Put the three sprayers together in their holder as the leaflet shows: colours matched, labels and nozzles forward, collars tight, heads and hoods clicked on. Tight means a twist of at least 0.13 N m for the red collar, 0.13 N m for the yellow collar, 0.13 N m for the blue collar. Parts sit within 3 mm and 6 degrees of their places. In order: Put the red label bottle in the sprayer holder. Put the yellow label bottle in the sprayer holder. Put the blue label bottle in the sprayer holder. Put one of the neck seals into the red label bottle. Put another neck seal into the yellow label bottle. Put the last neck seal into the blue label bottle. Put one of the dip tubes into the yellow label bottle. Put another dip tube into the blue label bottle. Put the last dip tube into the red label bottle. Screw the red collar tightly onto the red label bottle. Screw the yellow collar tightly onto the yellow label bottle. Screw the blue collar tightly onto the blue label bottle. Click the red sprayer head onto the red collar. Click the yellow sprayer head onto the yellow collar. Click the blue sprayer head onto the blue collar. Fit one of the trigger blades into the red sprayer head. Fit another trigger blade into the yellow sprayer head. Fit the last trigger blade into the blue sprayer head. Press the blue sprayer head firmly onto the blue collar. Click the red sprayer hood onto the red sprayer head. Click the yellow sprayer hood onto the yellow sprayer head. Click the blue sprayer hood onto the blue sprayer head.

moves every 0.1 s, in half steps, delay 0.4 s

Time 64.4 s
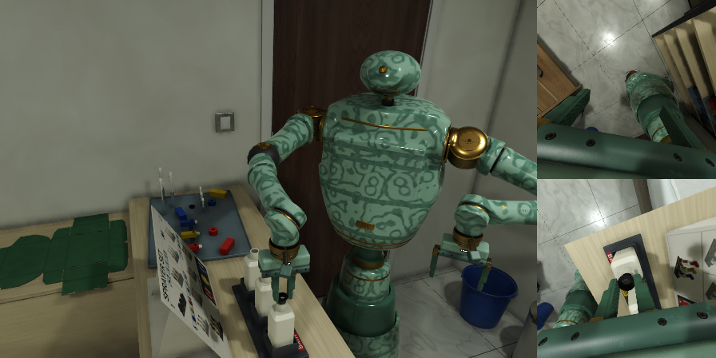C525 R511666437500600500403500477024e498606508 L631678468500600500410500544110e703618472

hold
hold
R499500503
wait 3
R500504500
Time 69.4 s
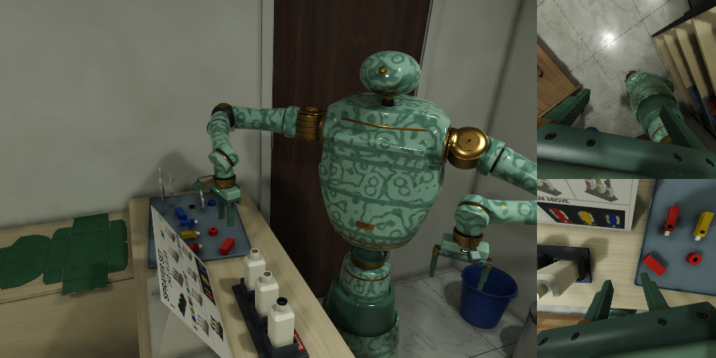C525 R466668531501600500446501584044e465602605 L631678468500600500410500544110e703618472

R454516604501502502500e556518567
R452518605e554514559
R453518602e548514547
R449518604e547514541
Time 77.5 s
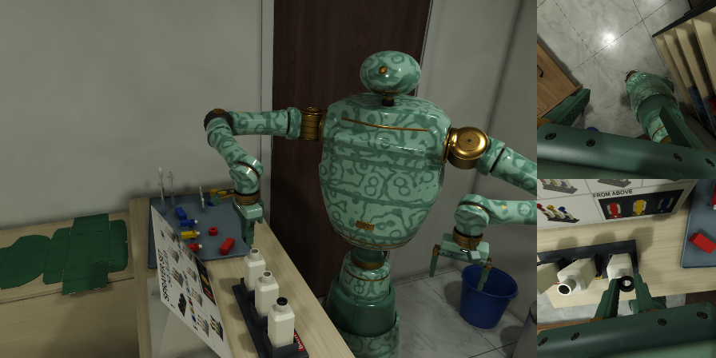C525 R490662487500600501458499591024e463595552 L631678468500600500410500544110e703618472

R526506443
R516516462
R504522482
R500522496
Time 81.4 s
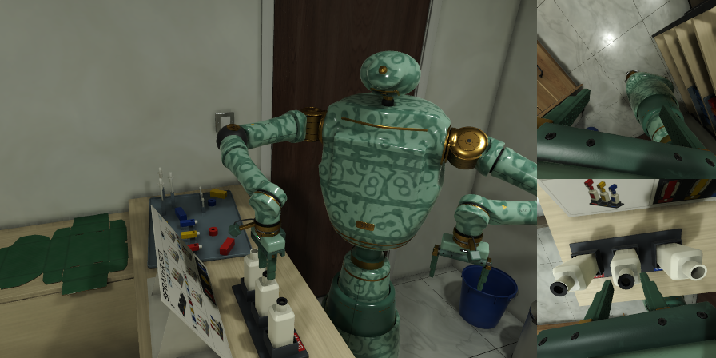C525 R502667464500600500457500590043e475598529 L631678468500600500410500544110e703618472

hold
hold
hold
R501498502
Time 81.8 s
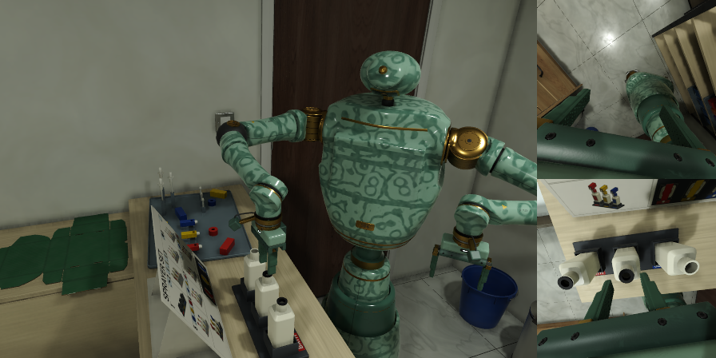C525 R502664464500600500458500591043e475597530 L631678468500600500410500544110e703618472

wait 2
R501500502
hold
B500499501
B496495501
B488488501
B480480502
B475473502
B472469502
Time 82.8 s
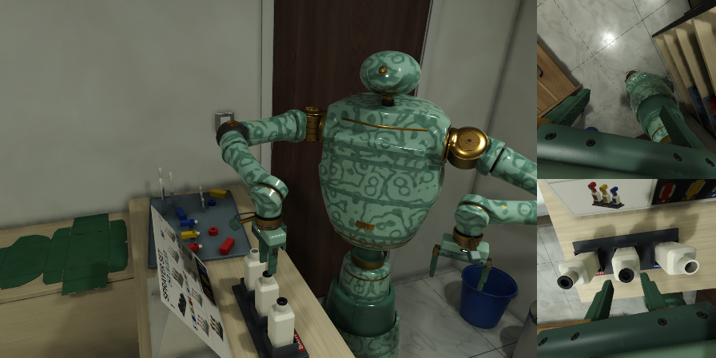C525 R502664464500600500457500590043e474596530 L631678469500600500410500544110e703618474

B471468503
B473470503
B477475502
B484483501
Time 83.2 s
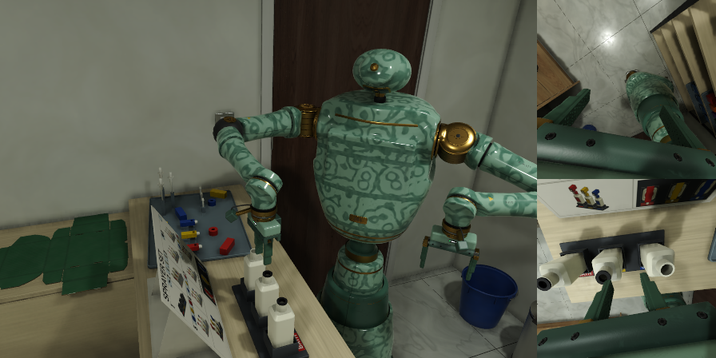C525 R497664478500600500457500590043e469596543 L626678483500600500410500543110e698618487

B492492501
hold
hold
hold
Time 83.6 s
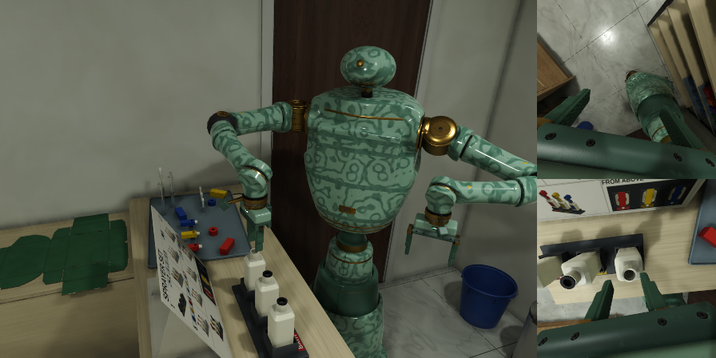C525 R492664491500600500456500590043e464596555 L621678497500600500410500543110e693618501

hold
hold
hold
hold
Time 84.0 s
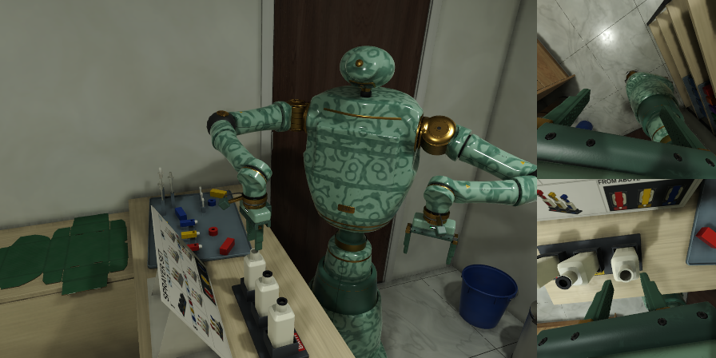C525 R492664491500600500456500590043e464596556 L621678497500600500410500543110e693618502

hold
hold
R488498516500500500490
R473496530
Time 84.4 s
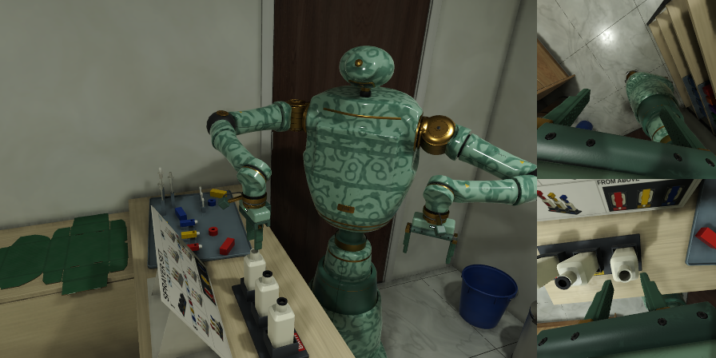C525 R492664491500600500456500590043e464596556 L621678497500600500410500543110e693618502

R451494553500498500500
R433494570
R423496580500498500500
R417500583500498500500
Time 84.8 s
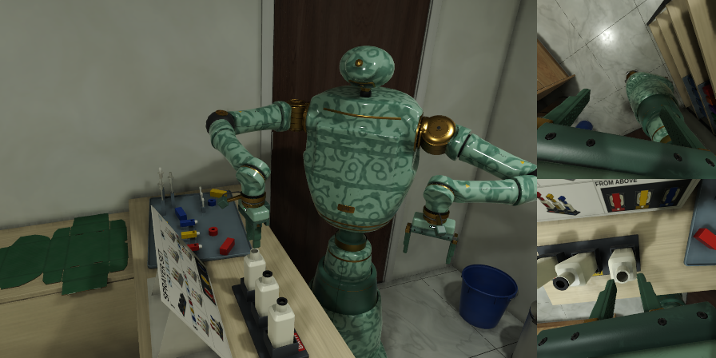C525 R490664494500600500456500590033e462596559 L621678497500600500410500543110e693618502

R417502583
R416502585502498499500
R417502587502496499500
R421502585
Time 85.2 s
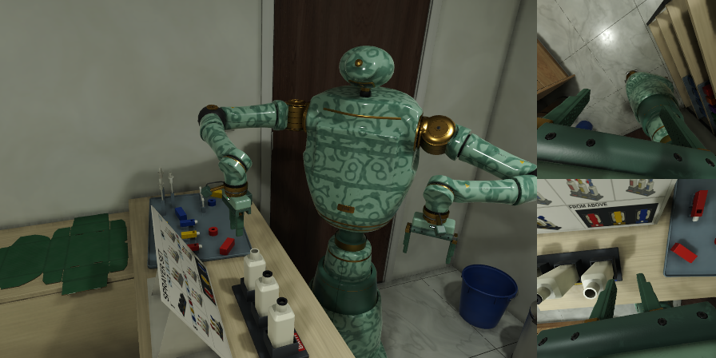C525 R474663509500600499455501589033e452597577 L621678497500600500410500543110e693618502

R421502585
R420500584501498502500
R420502584
R420506584500498500500
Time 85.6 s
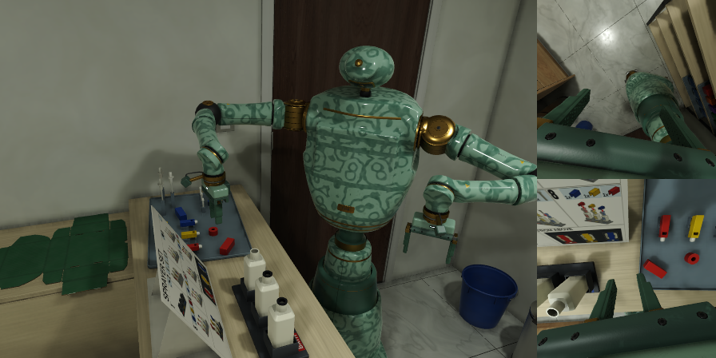C525 R457664527501600499453501588033e448599598 L621678497500600500410500543110e693618502

R418510585502498499500
R418510585503498501500
R416508585501498502500
R415508584501498502500
